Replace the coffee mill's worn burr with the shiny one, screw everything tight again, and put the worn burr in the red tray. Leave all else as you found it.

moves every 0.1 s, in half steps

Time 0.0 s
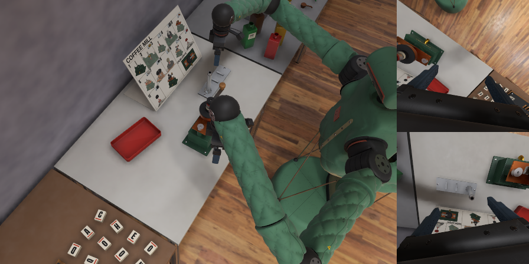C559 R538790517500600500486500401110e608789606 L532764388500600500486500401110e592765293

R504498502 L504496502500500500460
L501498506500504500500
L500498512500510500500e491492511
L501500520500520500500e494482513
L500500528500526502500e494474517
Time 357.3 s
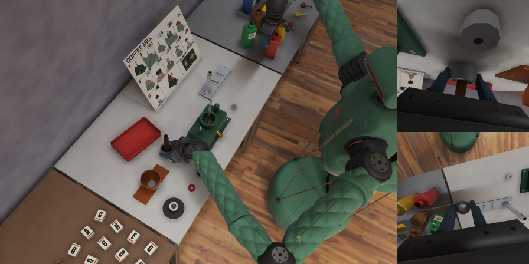C559 R593791538500600500450500414033e664774635 L483845427437568537449500414057e581786299

L502488498
L502482500
L502478500
L502476500
L502474498
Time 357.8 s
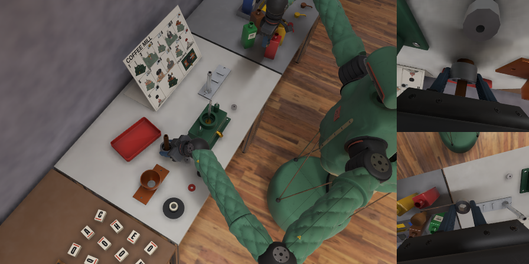C559 R593791538500600500450500414033e664774635 L483842427437568537449500414057e581784299

L502474498
L502476498
L502478498
L502478498
L502482498
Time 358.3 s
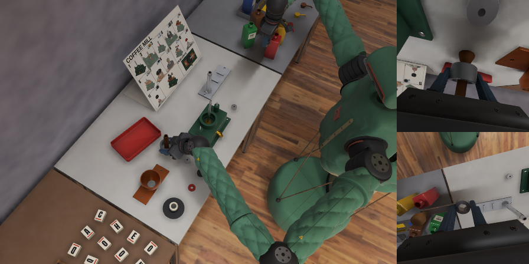C559 R593791538500600500450500414033e664774635 L483837427437568537449500414057e581782299

L502486498e495492507
L502490498
hold
L502496498
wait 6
L502488498
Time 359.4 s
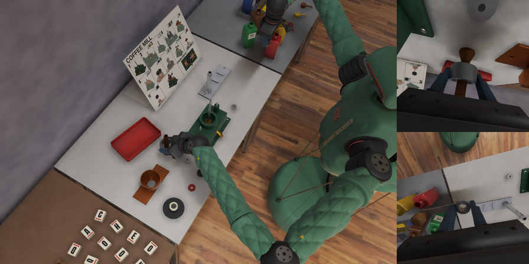C559 R593791538500600500450500414033e664774635 L483835427437568537449500414057e582781299

L502478498
L502468498
L502464500
L502458500
L502454498
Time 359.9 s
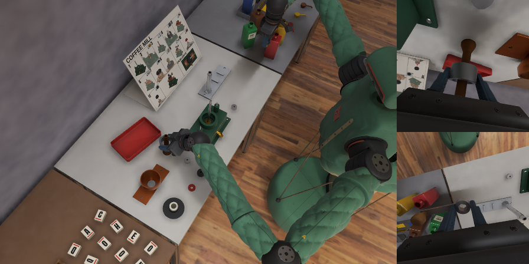C559 R593791538500600500450500414033e664774635 L483828427437568537449500414057e582778299

L504454499e497482508
L502454498
L502454498
L502456498
L502458498
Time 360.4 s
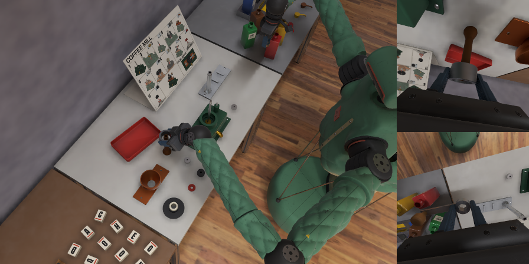C559 R593791538500600500450500414033e664774635 L483817427437568537449500414057e583774299

L500460498e497484510
L502466498
L502474498
L502486498
L502492498
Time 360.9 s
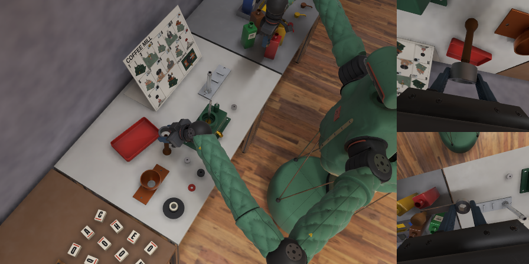C559 R593791538500600500450500414033e664774635 L483811427437568537449500414057e584771299

hold
hold
L502482500
L502466500
L504448499
L504438499e497478510
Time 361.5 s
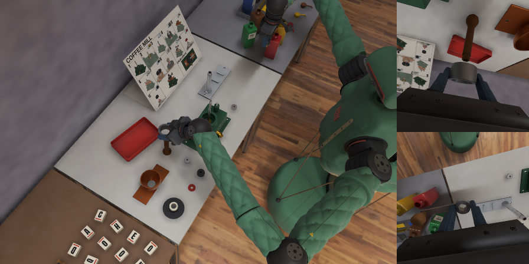C559 R593791538500600500450500414033e664774635 L483805427437568537449500414057e584769299

L502430498
L502424500
L506426503e496474518
L509426511
L517432524
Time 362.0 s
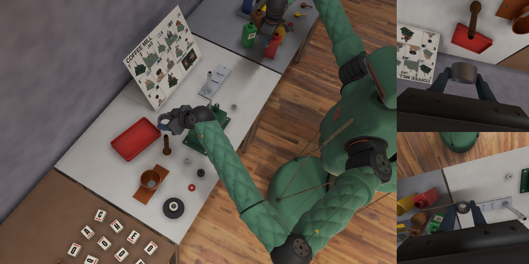C559 R593791538500600500450500414033e664774635 L484787428437568537449500414057e585761301

L525442540
L532460552e481472538
L535476559
L537488561
L537494559e477484541
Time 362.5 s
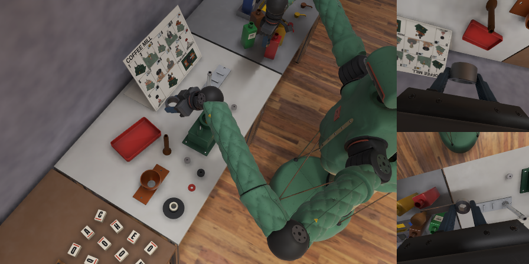C559 R593791538500600500450500414033e664774635 L491778442437568537450500414057e582754309

L538496563
L537496561
L537496561e474484547
L537496561
L539494561
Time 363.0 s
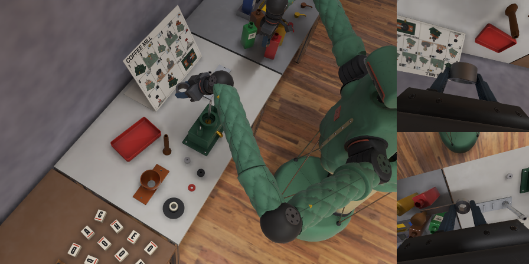C559 R593791538500600500450500414033e664773635 L500778458437568537450500414057e577749320

L539496559e477484552
L537496559
L539494561
L538496563e478486560
L537496561
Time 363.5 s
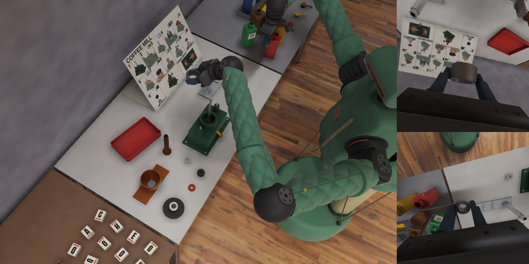C559 R593791538500600500450500414033e664773635 L510778477437568537450500414057e572743333

L537494559
L537494559e482486560
L539494559
L539494559
L539496561e483488566
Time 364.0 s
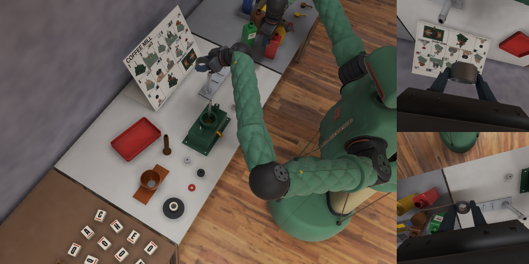C559 R593791538500600500450500414033e664774635 L520778494437568537449500414057e569738348

L537500561
L535508559
L533522555e484502564
L527538542
L522552529
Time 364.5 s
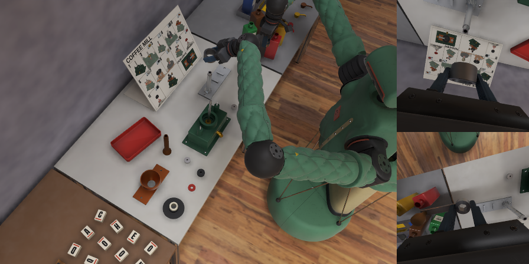C559 R593791538500600500450500414033e664773635 L528783510437568537450500414057e566736363

L514562516e476532531
L505566505
L502562498e480534516
L502556496
L504544497
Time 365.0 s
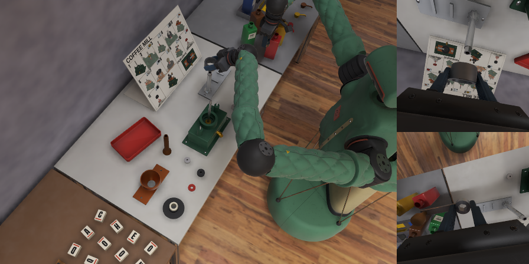C559 R593791538500600500450500414033e664773635 L529801512437568537449500414057e562743367

L504534499
L502514498
hold
hold
hold
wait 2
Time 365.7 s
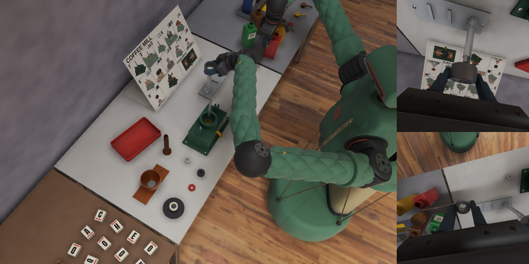C559 R593791538500600500450500414033e664773635 L529806512437568537449500414057e560746367

hold
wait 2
L502502498
L502508496e495508509
L502516496
L504522499
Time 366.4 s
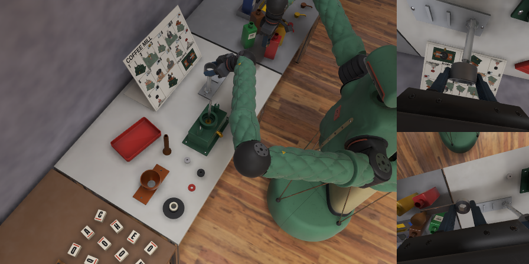C559 R593791538500600500450500414033e664773635 L529809512437568537449500414057e560747367

L502528498
L502528496
L502528496e491522509
L502528496
L502528498
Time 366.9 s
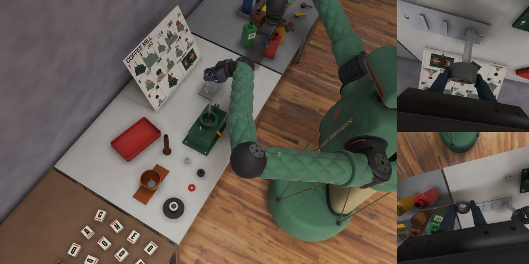C559 R593791538500600500450500414033e664773635 L529818512437568537449500414057e558751368

L502528496
L502528496e491522511
L502528496
L502528498
L502528496
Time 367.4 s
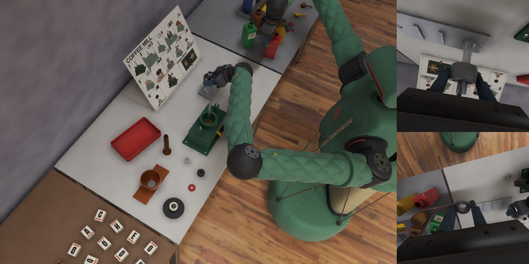C559 R593791538500600500450500414033e664773635 L529827512437568537449500414057e556756370

L502528496e489524511
L500526498
L502526498
L502526498
L502518498e495518509
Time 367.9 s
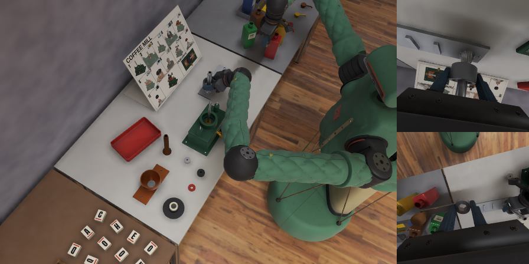C559 R593791538500600500450500414033e664773635 L529835512437568537449500414057e554761371

L502512498
L502502498
hold
hold
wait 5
L502498496
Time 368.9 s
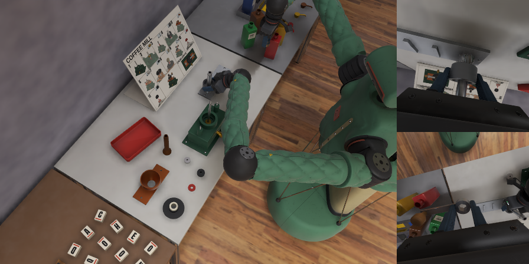C559 R593791538500600500450500414033e664773635 L529837512437568537449500414057e553762371

L502502496
L502504498
L502506498
L502508498
L502510496
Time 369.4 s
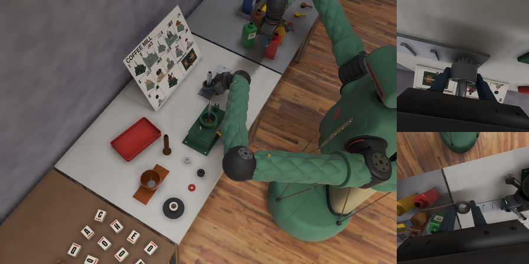C559 R593791538500600500450500414033e664773635 L529839512437568537449500414057e553764371

L502508496
L502508496e495510509
L502508498
L502508498
L502506498
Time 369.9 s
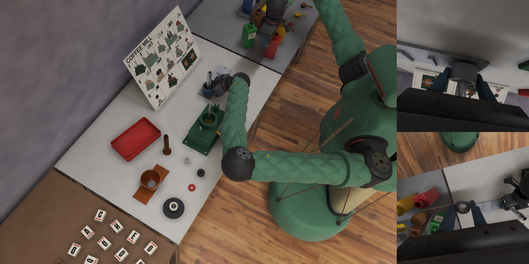C559 R593791538500600500450500414033e664773635 L529843512437568537449500414057e552766372

L502502498
hold
hold
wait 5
L500500498500500500519
hold
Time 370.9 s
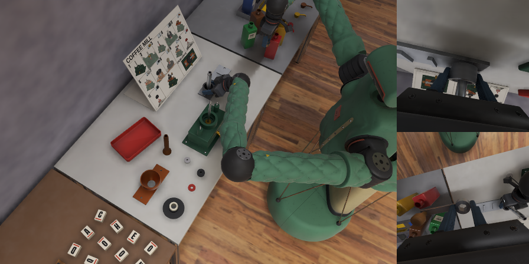C559 R593791538500600500450500414033e664773635 L529844512437568537449500414064e552767372

hold
hold
L502496498
hold
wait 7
L502488498498500498500
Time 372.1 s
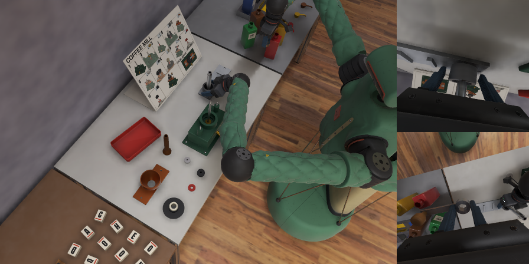C559 R593791538500600500450500414033e664773635 L529844512437568537449500414076e552767372

L502478498499500496500
L502470498497500494500e505482505
L502464496495500491500
L502458498493500489500
L504458499492500485500
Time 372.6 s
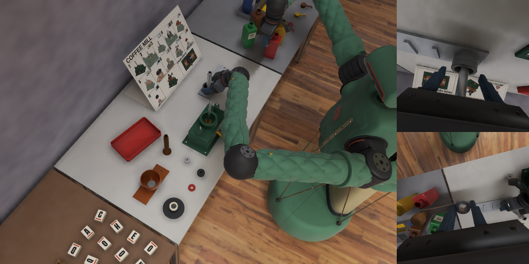C559 R593791538500600500450500414033e664773635 L529836512442574534450500414076e554761372

L502468496490500483500
L502478496488500480500e504482517
L504484497487500478500
L504484499487500478500
L502488496487500478500
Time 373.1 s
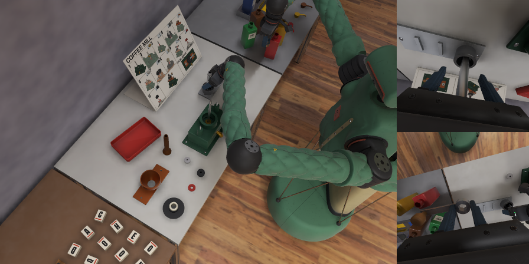C559 R593791538500600500450500414033e664773635 L530831512457586525450500414076e555755374

L502490496487500478500
L502490496487500476500
L504490497489500476500
L504490497489500478500
L502490496487500478500e494510533
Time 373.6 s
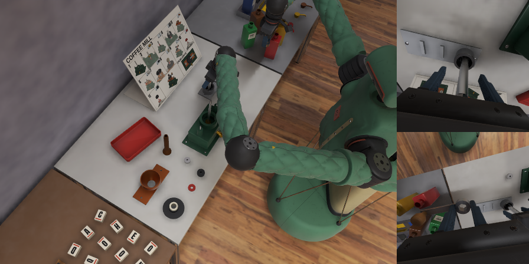C559 R593791538500600500450500414033e664773635 L530829511474595516449501414076e554757378

L502490496487500478500
L504490497486500480500
L504492497488500480500
L502492496490500483500
L502492496492500485500
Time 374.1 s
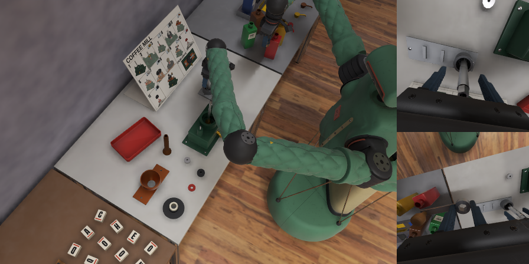C559 R593791538500600500450500414033e664773635 L531827511493600504450501414076e554758384

L502492496493500489500
hold
L502496498498500498500
hold
hold
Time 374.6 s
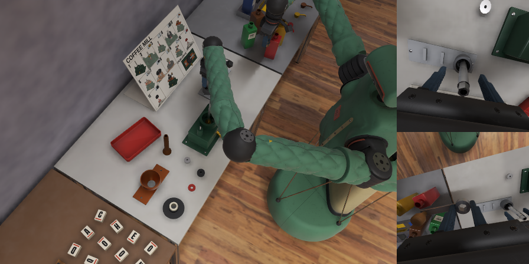C559 R593791538500600500450500414033e664773635 L531827511500600500450500414076e553759386

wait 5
L502498496500500500460
L501498496500500500460
L501498496500500500460
L500496498500500500466
L502496498
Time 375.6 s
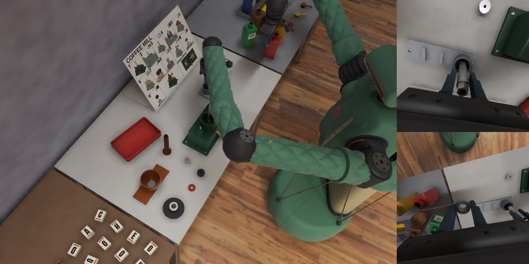C559 R593791538500600500450500414033e664773635 L530827511500600500450500414030e553759386

hold
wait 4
L502498498500500502470
hold
hold
L501496496
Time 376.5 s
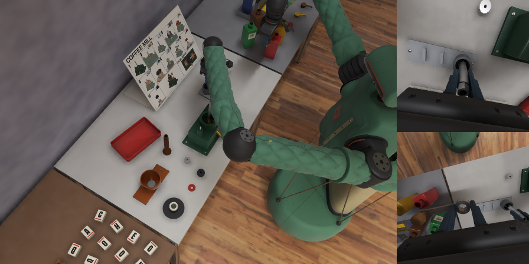C559 R593791538500600500450500414033e664773635 L531827511500600500450500414021e553759387

hold
hold
L502496498500500500500
hold
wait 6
L502492498
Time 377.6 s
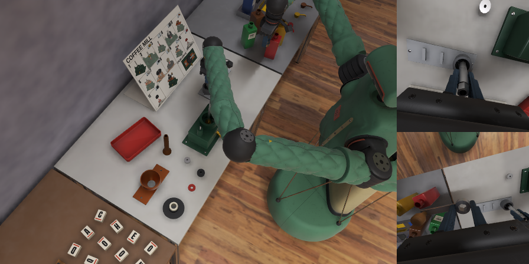C559 R593791538500600500450500414033e664773635 L531827511500600500450500414021e553759386

L502488496
L501482496
L501478496
L502474498e502494512
L502470498
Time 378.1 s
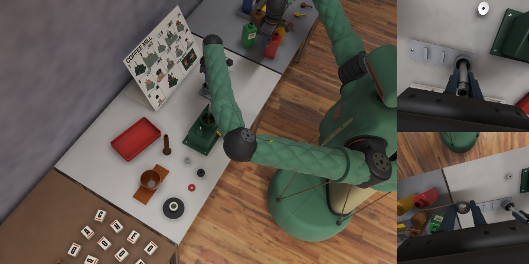C559 R593791538500600500450500414033e664773635 L530823511500600500450500414021e554758386

L502470498
L502468498
L502470498
L502470498
L502472498
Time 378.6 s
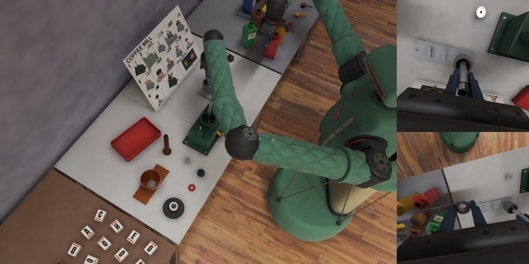C559 R593791538500600500450500414033e664773635 L531818511500600500450500414021e555755386

L502472498
L502474498
L500474498e502496512
L500478498
L502482498
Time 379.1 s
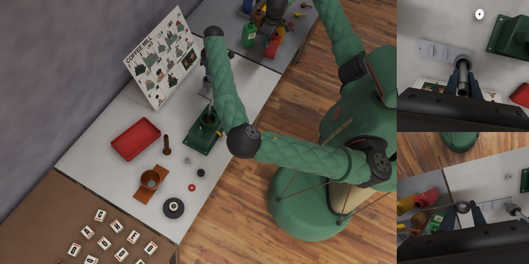C559 R593791538500600500450500414033e664773635 L530812511500600500450500414021e556752386

L502488496
hold
hold
hold
L502492498
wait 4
L502482498
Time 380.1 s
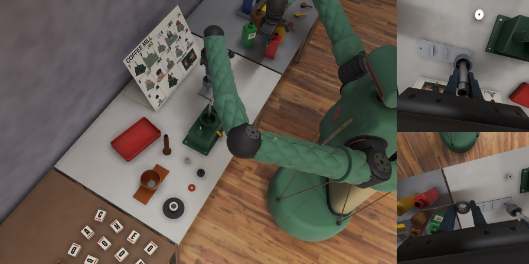C559 R593791538500600500450500414033e664773635 L530812511500600500450500414021e556752386

L502470498
L502454498
L502446496e504486513
L502440498
L502434498
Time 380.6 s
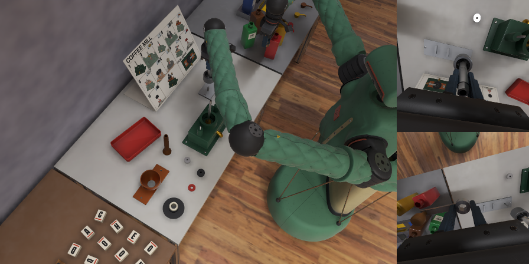C559 R593791538500600500450500414033e664773635 L530801511500600500450500414021e558747387

L502434496e508482515
L502432496
L502432498
L502434500e510482519
L502432496
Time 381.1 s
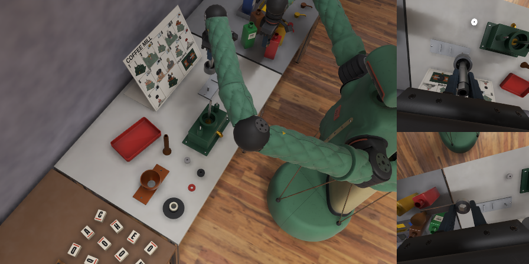C559 R593791538500600500450500414033e664773635 L530785511500600500450500414021e561741388

L503430492
L504436486e509484509
L503438480
L502440470
L501446462
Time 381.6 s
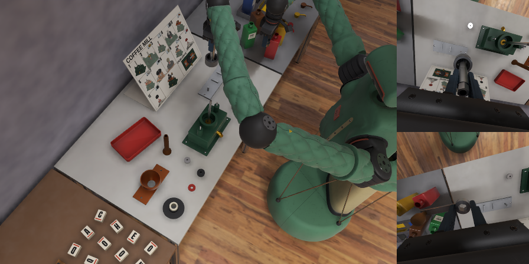C559 R593791538500600500450500414033e664773635 L531771508500600500450500414021e564734386

L500452454e507490477
L503462448
L503472442
L500480437e503504460
L498486437
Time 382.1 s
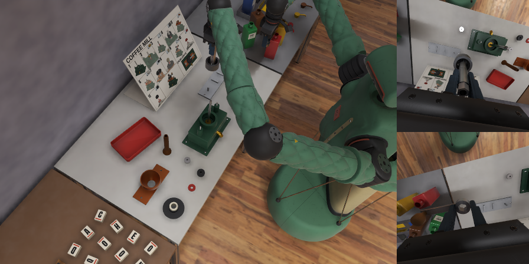C559 R593791538500600500450500414033e664773635 L530762493500600500450500414021e567732374

L500488439
L502490438
L502494438e502510456
L502494438
L502492438
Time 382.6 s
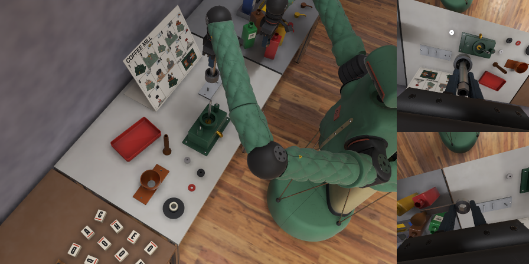C559 R593791538500600500450500414033e664773635 L530762478500600500450500414021e569733359

L502494438e506514456
L500494436
L502496436
L500498437e506516456
L501502444
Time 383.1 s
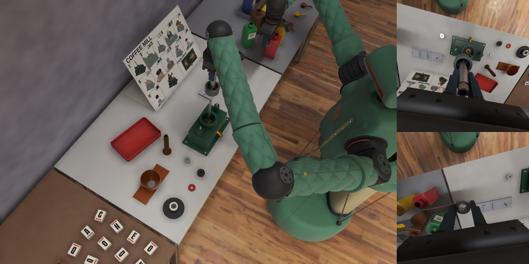C559 R593791538500600500450500414033e664773635 L530762460500600500450500414021e572736344

L500506452
L502514470
L502516486e495514495
L502508496
hold
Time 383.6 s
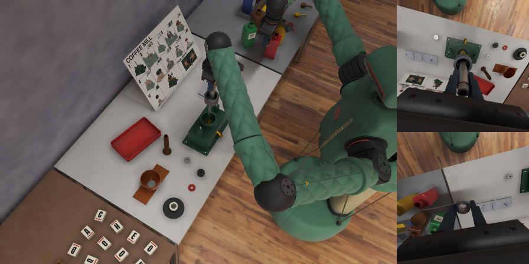C559 R593791538500600500450500414033e664774635 L529767454500600500450500414021e573739338

L502492498
hold
hold
hold
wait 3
L502496498
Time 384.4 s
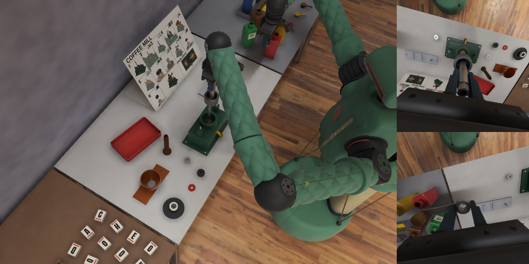C559 R593791538500600500450500414033e664774635 L529767454500600500450500414021e573739338

L502498498
L502500496
L502500496
L502502498
L502504498
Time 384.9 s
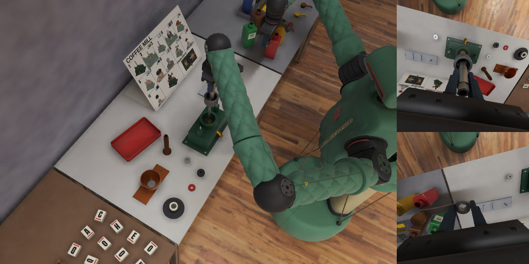C559 R593791538500600500450500414033e664774635 L529769454500600500450500414021e572740338

L502504498
L502504498
L502504498
L502504496
L502504496
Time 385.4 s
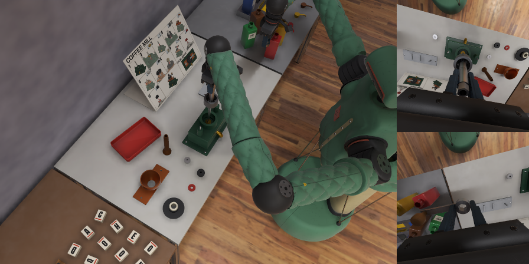C559 R593791538500600500450500414033e664774635 L529771454500600500450500414021e572741337

L502506498
L502506498
L502504496e495506505
L502504496
L502502498
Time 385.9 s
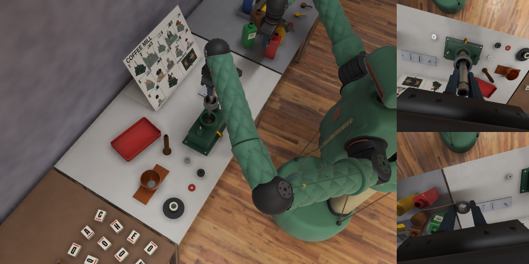C559 R593791538500600500450500414033e664774635 L529775454500600500450500414021e572742337

L502502498
L502502498
L502502498
L502500498
hold
